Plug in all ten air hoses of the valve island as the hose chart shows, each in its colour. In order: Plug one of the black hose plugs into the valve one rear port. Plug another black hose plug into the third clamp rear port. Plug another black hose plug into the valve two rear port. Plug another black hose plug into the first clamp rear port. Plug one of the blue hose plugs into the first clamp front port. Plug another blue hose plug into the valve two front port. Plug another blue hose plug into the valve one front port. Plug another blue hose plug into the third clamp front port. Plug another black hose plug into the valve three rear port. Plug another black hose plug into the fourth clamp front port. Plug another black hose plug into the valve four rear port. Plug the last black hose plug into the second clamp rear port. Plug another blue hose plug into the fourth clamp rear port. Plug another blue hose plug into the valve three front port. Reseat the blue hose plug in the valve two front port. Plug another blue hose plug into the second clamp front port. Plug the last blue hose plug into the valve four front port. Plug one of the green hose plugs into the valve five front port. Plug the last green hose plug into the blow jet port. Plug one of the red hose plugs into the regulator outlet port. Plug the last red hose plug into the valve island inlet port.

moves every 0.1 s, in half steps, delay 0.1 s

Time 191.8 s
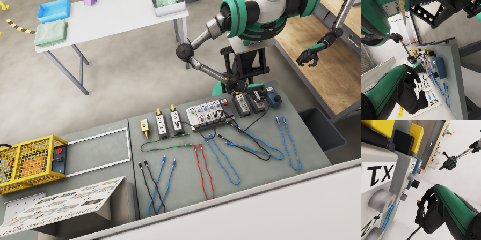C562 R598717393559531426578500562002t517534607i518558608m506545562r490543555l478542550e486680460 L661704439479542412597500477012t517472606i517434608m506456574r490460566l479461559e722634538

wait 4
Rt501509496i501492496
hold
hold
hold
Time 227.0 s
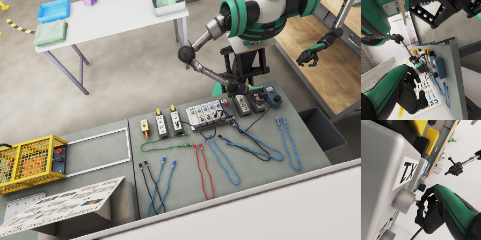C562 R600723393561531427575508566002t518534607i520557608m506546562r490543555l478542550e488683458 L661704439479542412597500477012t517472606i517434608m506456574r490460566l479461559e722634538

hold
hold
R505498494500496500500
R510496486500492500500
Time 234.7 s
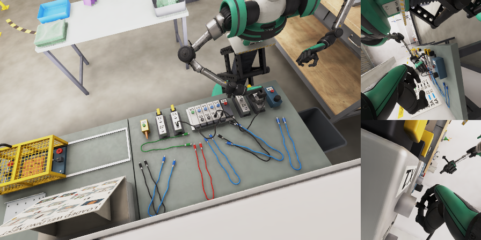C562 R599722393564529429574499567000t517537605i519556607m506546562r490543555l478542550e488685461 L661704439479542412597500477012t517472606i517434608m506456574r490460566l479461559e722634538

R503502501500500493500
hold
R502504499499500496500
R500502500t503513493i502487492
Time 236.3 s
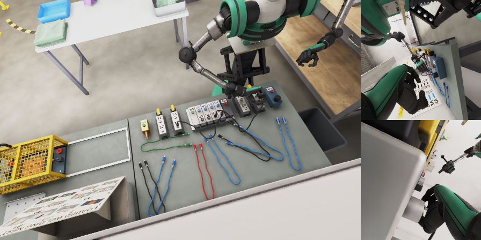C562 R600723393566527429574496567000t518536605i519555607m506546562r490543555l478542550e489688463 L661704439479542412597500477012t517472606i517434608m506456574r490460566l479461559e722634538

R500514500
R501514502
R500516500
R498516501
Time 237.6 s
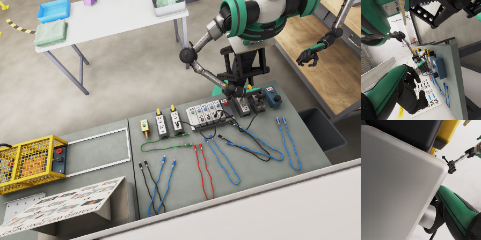C562 R600725393566527429574496567000t516537605i519556607m506546562r490543555l478542550e490690463 L661704439479542412597500477012t517472606i517434608m506456574r490460566l479461559e722634538

R500496500
R500490500
R500486500
R500486500t502514492i503487492
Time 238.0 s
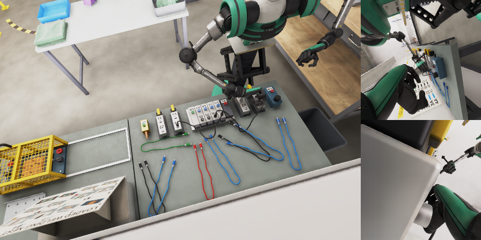C562 R600725393566527430574496567000t518536606i519556607m506546562r490543555l478542550e490689463 L661704438479542412597500477012t517472606i517434608m506456574r490460566l479461559e722634538

R500488500t501515491i503486491
R500492500
R501496502
hold
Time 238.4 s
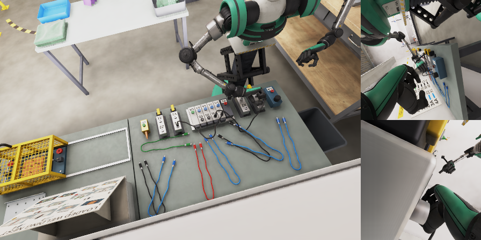C562 R600724393566526429574496567000t518536605i519556607m506546562r490543555l478542550e490689463 L661703439479542412597500477012t517472606i517434608m506456574r490460566l479461559e722634538

R498498501
hold
hold
hold
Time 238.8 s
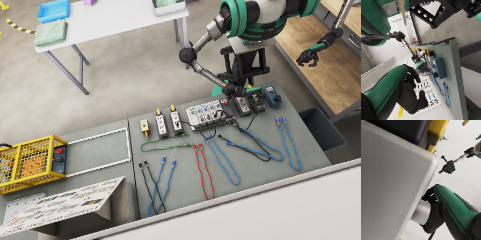C562 R600724393566526429574496567000t518536605i519556607m506546562r490543555l478542550e490689463 L661704439479542412597500477012t517472606i517434608m506456574r490460566l479461559e722634538

Rt500508496i501492496
R499500503t501500500i500499500
Rt500499500i500501500
R499498503t500499500i500502500
R491494511t500498499i500502499
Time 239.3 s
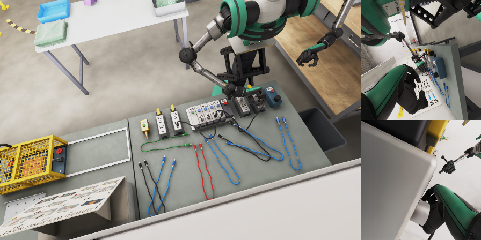C562 R599724393566526429574496567002t519534606i518558608m506546562r490543555l478542550e490689463 L661704439479542412597500477012t517472606i517434608m506456574r490460566l479461559e722634538

R482490520t500497501i500502499
R480482524t499494499i499507499m500499504r500498504l500498503
R482474520t499494500i499507500m500499506l500499503
R487468514t499497500i499505500r500498507l501498506
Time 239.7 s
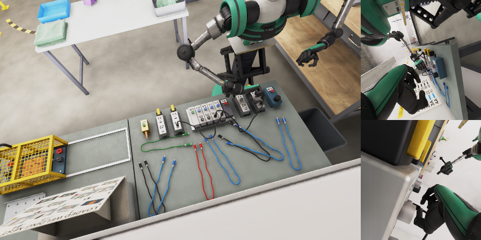C562 R596721397566527430574496567009t518530606i518562607m506545564r490542557l478541552e487686465 L661704439479542412597500477012t517472606i517434608m506456574r490460566l479461559e722634538

R490466510t500500501m500500506r500500504l501499503
R486470515505506504500m500500505r500500504l501498503
R481474518507512507500t500501500m500499505r500500502l501499503
R479480519508512509500r500500502
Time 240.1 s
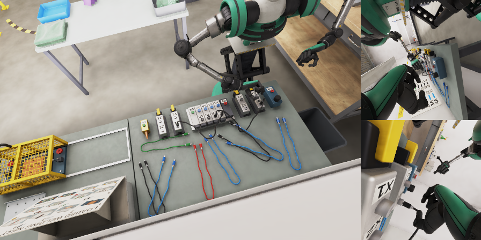C562 R593714400562530428577496564011t518528607i517565607m507544572r490541563l479539557e481675466 L661704439479542412597500477012t517472606i517434608m506456574r490460566l479461559e722634538

R480484514507510507500r500500502l500500502
R481488511505510507500m500500501
R481488511505510507500r500499501l500500501
R481488511507510507500r500499501
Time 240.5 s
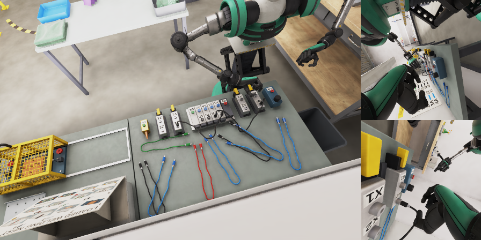C562 R589712402555536425581498559010t518529606i517565607m507543574r490541565l479539559e478664467 L661704439479542412597500477012t517472606i517434608m506456574r490460566l479461559e722634538

R478488510507510507500
R471490511507510507500
R462490509507512507500e489492551
R453492506506512508500e491506565
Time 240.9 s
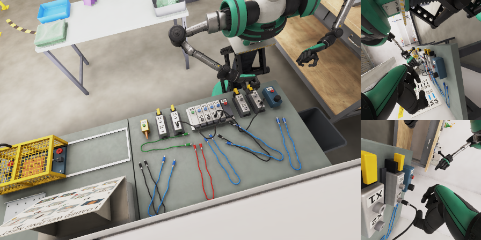C562 R583710405548543424585499553010t518529606i517565607m507543574r490540566l479539559e476659473 L661704439479542412597500477012t517472606i517434608m506456574r490460566l479461559e722634538

R431492499505508507500e497536594
R411500494e510566612
R410496487e522576602
R425498486e527566571
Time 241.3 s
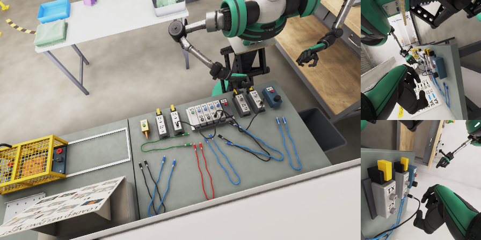C562 R567709404544546423587500549010t518529606i517565607m507543574r490540566l479539559e477670493 L661703439479542412597500477012t517472606i517434608m506456574r490460566l479461559e722634538

R448500488
R466500490e514528520
R484500494
R493500497
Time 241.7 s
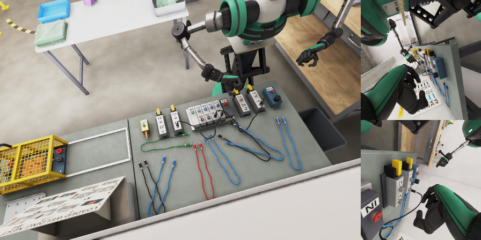C562 R559709402544546423587500550010t518529606i517565607m507543574r490540566l479539559e481676499 L661704439479542412597500477012t517472606i517434608m506456574r490460566l479461559e722634538

hold
hold
hold
B500498500
B500492500
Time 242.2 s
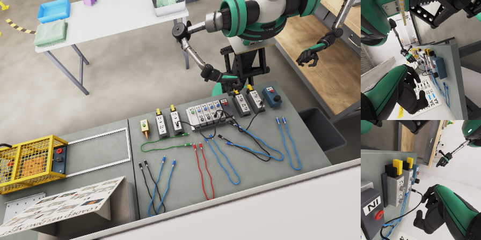C562 R559709402544546423587500550010t518529606i517565607m507543574r490540566l479539559e480676499 L661704439479542412597500477012t517472606i517434608m506456574r490460566l479461559e722634538

B501484500
B501475500
B501467500
B501459500
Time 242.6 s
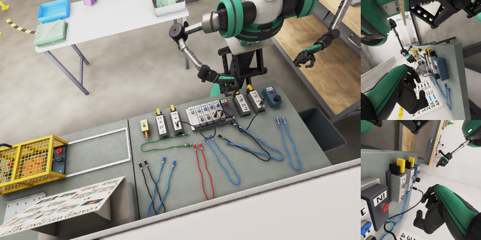C562 R551709399544546423587500550010t518529606i517565607m507543574r490540566l479539559e472676496 L653704436479542412597500477012t517472606i517434608m506456574r490460566l479461559e713634535

B502452501
B502447501
B502443501
B502440500
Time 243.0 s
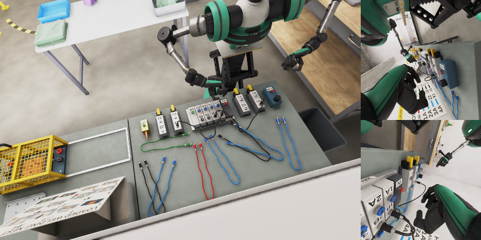C562 R531709393544546423587500550010t518529606i517565607m507543574r490540566l479539559e452676490 L633704430479542412597500477012t517472606i517434608m506456574r490460566l479461559e693634530

B502438500
B502438500
B502439500
B502442501
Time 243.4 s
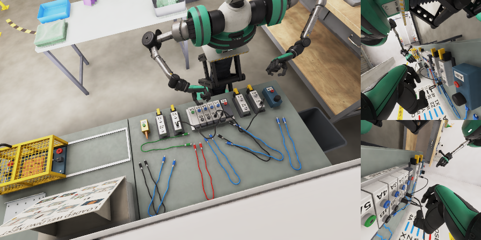C562 R507710386544546423587500550010t518529606i517565607m507543574r490540566l479539559e428676483 L609703423479542412597500477012t517472606i517434608m506456574r490460566l479461559e670634523

B502447501
B501452500
B501458500
B501466500
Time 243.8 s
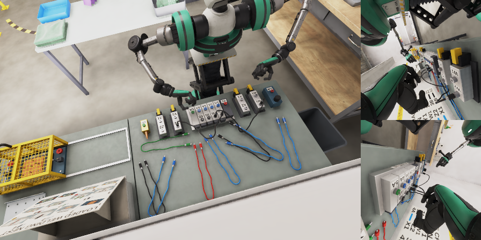C562 R488710380544546423587500550010t518529606i517565607m507543574r490540566l479539559e409676477 L590704417479542412597500477012t517472606i517434608m506456574r490460566l479461559e651634517

B501475500
B501483500
hold
hold
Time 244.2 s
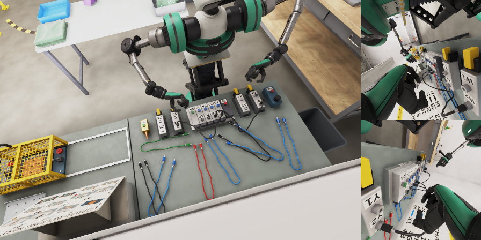C562 R480710378545546423587500550010t518529606i517565607m507543574r490540566l479539559e402676474 L583703415480542412597500477012t517472606i517434608m506456574r490460566l479461559e643634515

hold
hold
hold
hold
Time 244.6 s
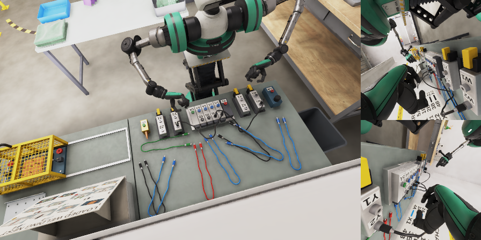C562 R481709378544546423587500550010t518529606i517565607m507543574r490540566l479539559e402676475 L584704415479542412597500477012t517472606i517434608m506456574r490460566l479461559e644634515

hold
hold
hold
hold
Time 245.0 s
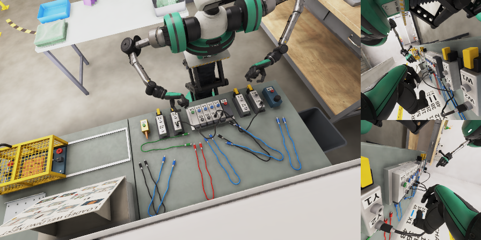C562 R481709378544546423587500550010t518529606i517565607m507543574r490540566l479539559e402676475 L584704415479542412597500477012t517472606i517434608m506456574r490460566l479461559e644634515

Le500514510
Le499524516
Le498528518
Le497524517
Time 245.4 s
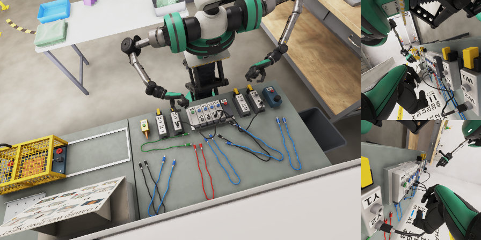C562 R481710378544546423587500550010t518529606i517565607m507543574r490540566l479539559e402676475 L583704415479542412597500477012t517472606i517434608m506456574r490460566l479461559e643638517

Le497524517
Le497524514
Le497524514
Le496524515
